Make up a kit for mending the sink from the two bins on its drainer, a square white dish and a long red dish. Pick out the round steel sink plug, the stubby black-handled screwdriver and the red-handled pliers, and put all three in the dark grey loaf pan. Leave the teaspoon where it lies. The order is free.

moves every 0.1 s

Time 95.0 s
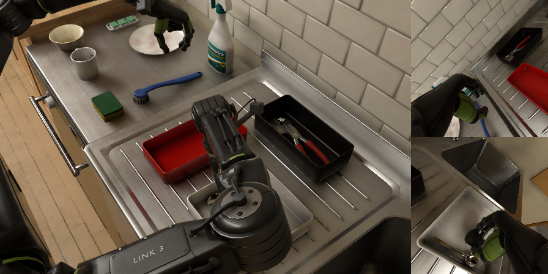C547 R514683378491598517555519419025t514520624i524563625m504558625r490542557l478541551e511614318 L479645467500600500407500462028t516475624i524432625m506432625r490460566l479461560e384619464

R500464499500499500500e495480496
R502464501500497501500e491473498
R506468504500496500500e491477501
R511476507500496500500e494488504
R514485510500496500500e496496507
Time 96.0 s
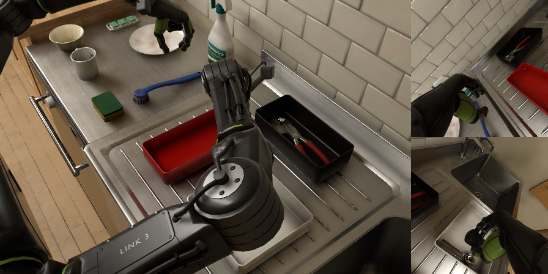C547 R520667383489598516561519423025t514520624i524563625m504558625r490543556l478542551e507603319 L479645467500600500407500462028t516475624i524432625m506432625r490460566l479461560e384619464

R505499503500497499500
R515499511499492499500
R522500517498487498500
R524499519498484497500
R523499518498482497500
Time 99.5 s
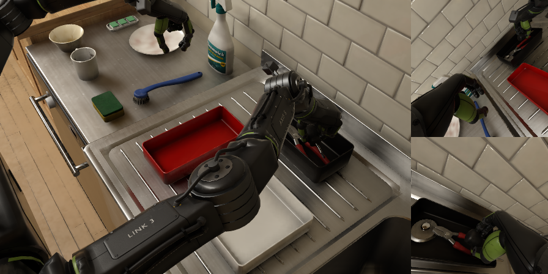C547 R562679418505600504594494533025t514520624i523563625m504558625r490543556l478542551e504623338 L479645467500600500407500462028t516475624i524432625m506432625r490460566l479461560e384619464

R499527498
R499522498
R498516499
R499512498
R499506498t502533490i498481493
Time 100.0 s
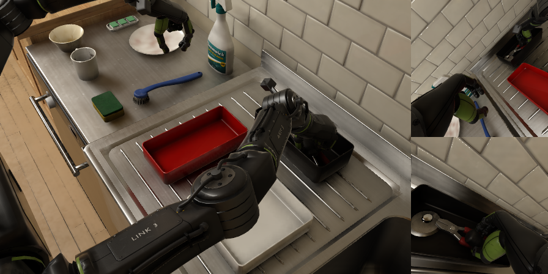C547 R562689418505600504594494533025t513520624i523562625m504558625r490543556l478542551e504629338 L479645467500600500407500462028t516475624i524432625m506432625r490460566l479461560e384619464

hold
hold
hold
R499501498t501517497i499490497m501492497
R499499498t501500500i500501500m500499500
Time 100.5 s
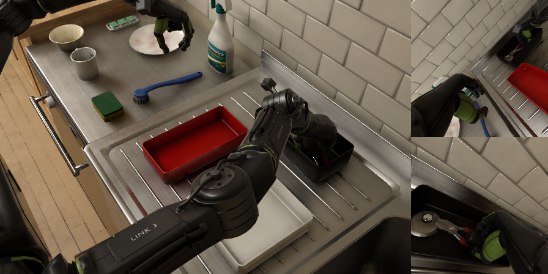C547 R562689418505600504594494533026t513520624i524562625m504558626r490543556l478542551e504629338 L479645467500600500407500462028t516475624i524432625m506432625r490460566l479461560e384619464

Rt500498500i500502500m500502500
R499498498t500497500i499504500m499504500
R499490498500499500500t501492499i500512499m499516499r500499502l500499501
R499479498t501493500i500513500m501518499r500498505l501498505
R499468498t502500500i500508500m502512499r500499504l500499503
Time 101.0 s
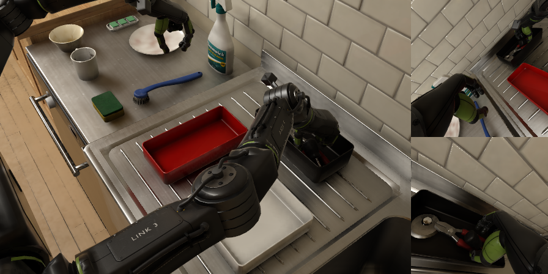C547 R562684418505600504594494533049t514512624i523576625m504575625r490542560l478540554e505627337 L479645467500600500407500462028t516475624i524432625m506432625r490460566l479461560e384619464

R498462497t501505500i500502500r500497504l501498504e498482501
R496455495r500498504l501498503e498475498
R492452491m501499500l501499504
R484455484l500500502
R477462477r500500502l500500501
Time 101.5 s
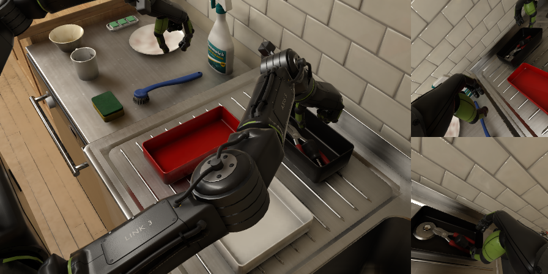C547 R558661414505600504594494533043t515517624i523576625m506576625r490540564l479539559e505613331 L479645467500600500407500462028t516475624i524432625m506432625r490460566l479461560e384619464

R473471472l500500501
R471479470r500501501e504476466
R472486473r500501501e502480471
R476489476e501485476
R480491480
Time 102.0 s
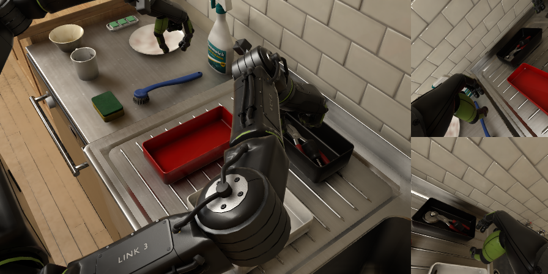C547 R544651400506600504594493533043t515517624i523576625m506576625r490540566l479539559e508600313 L479645467500600500407500462028t516475624i524432625m506432625r490460566l479461560e384619464

R484493484
R490495490
hold
hold
R500500499
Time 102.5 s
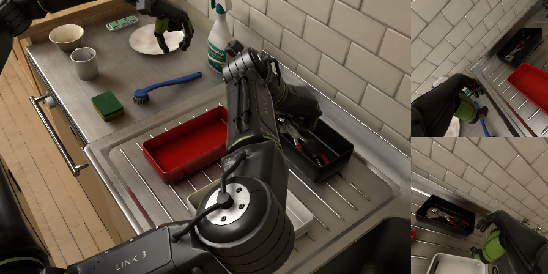C547 R541650397505600504594494533043t515517624i523576625m506576625r490540566l479539559e508598309 L479645467500600500407500462028t516475624i524432625m506432625r490460566l479461560e384619464

hold
hold
hold
hold
hold
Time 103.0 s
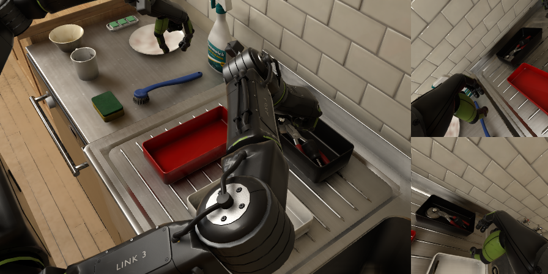C547 R541650397505600504594494533043t515517624i523576625m506576625r490540566l479539559e508599309 L479645467500600500407500462028t516475624i524432625m506432625r490460566l479461560e384619464

hold
hold
hold
hold
hold
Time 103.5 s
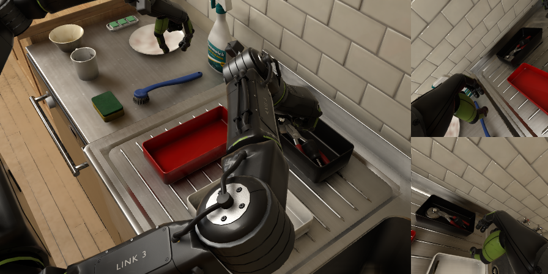C547 R541650397505600504594494533043t515517624i523576625m506576625r490540566l479539559e508599309 L479645467500600500407500462028t516475624i524432625m506432625r490460566l479461560e384619464

hold
hold
hold
hold
hold
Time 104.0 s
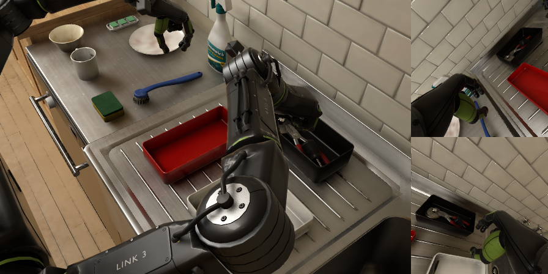C547 R541650397505600504594494533043t515517624i523576625m506576625r490540566l479539559e508599309 L479645467500600500407500462028t516475624i524432625m506432625r490460566l479461560e384619464

done
